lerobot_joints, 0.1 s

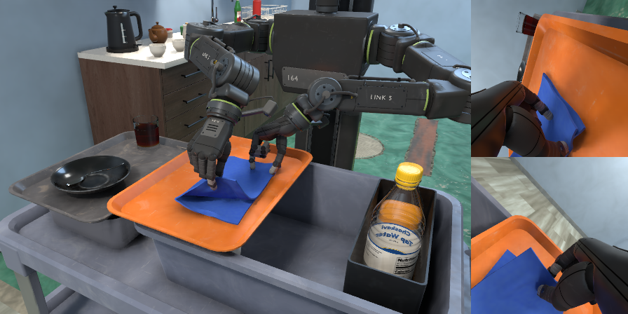R joints 94 6 -98 56 65 -63 57, 692 3 952, 3 -3 -100, 100 3 3, 0, tips 13 33 103, 16 45 104, 6 38 53, -9 36 47, -18 35 43. L joints 79 40 -85 111 67 -46 -25, 527 26 917, 50 0 -86, 0 100 -1, 20, tips 13 -16 105, 12 -62 105, 5 -37 62, -8 -34 55, -17 -33 50. Torso joints 664. Camera 1193 320 1291, -79 -43 -43, -48 88 0
{"right_j1.pos": 94.4, "right_j2.pos": 5.9, "right_j3.pos": -97.9, "right_j4.pos": 56.5, "right_j5.pos": 64.9, "right_j6.pos": -63.2, "right_j7.pos": 56.7, "right_grip.pos": 0, "right_thumb_x.pos": 12.7, "right_thumb_y.pos": 33.2, "right_thumb_z.pos": 103.2, "right_index_x.pos": 15.5, "right_index_y.pos": 45.0, "right_index_z.pos": 103.8, "right_middle_x.pos": 5.7, "right_middle_y.pos": 37.6, "right_middle_z.pos": 52.5, "right_ring_x.pos": -8.9, "right_ring_y.pos": 36.2, "right_ring_z.pos": 46.9, "right_little_x.pos": -18.4, "right_little_y.pos": 35.2, "right_little_z.pos": 42.9, "left_j1.pos": 78.7, "left_j2.pos": 40.2, "left_j3.pos": -84.9, "left_j4.pos": 110.6, "left_j5.pos": 67.2, "left_j6.pos": -46.0, "left_j7.pos": -24.7, "left_grip.pos": 25, "left_thumb_x.pos": 12.6, "left_thumb_y.pos": -16.5, "left_thumb_z.pos": 104.8, "left_index_x.pos": 12.3, "left_index_y.pos": -62.1, "left_index_z.pos": 105.4, "left_middle_x.pos": 5.3, "left_middle_y.pos": -36.7, "left_middle_z.pos": 62.3, "left_ring_x.pos": -8.0, "left_ring_y.pos": -34.1, "left_ring_z.pos": 55.4, "left_little_x.pos": -17.4, "left_little_y.pos": -33.0, "left_little_z.pos": 49.9, "t1.pos": 663.9}

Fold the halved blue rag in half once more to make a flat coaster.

{"right_j1.pos": 94.3, "right_j2.pos": 5.8, "right_j3.pos": -97.9, "right_j4.pos": 56.4, "right_j5.pos": 65.0, "right_j6.pos": -63.2, "right_j7.pos": 56.6, "right_grip.pos": 0, "right_thumb_x.pos": 15.2, "right_thumb_y.pos": 50.6, "right_thumb_z.pos": 95.3, "right_index_x.pos": 17.3, "right_index_y.pos": 29.4, "right_index_z.pos": 95.9, "right_middle_x.pos": 5.7, "right_middle_y.pos": 37.4, "right_middle_z.pos": 53.1, "right_ring_x.pos": -9.1, "right_ring_y.pos": 36.4, "right_ring_z.pos": 46.5, "right_little_x.pos": -18.1, "right_little_y.pos": 35.2, "right_little_z.pos": 43.0, "left_j1.pos": 78.6, "left_j2.pos": 40.2, "left_j3.pos": -84.9, "left_j4.pos": 110.4, "left_j5.pos": 67.2, "left_j6.pos": -45.8, "left_j7.pos": -24.8, "left_grip.pos": 25, "left_thumb_x.pos": 14.4, "left_thumb_y.pos": -15.6, "left_thumb_z.pos": 104.6, "left_index_x.pos": 12.1, "left_index_y.pos": -62.0, "left_index_z.pos": 105.4, "left_middle_x.pos": 5.3, "left_middle_y.pos": -36.7, "left_middle_z.pos": 62.1, "left_ring_x.pos": -8.0, "left_ring_y.pos": -34.1, "left_ring_z.pos": 55.4, "left_little_x.pos": -17.2, "left_little_y.pos": -33.0, "left_little_z.pos": 50.0, "t1.pos": 663.8}
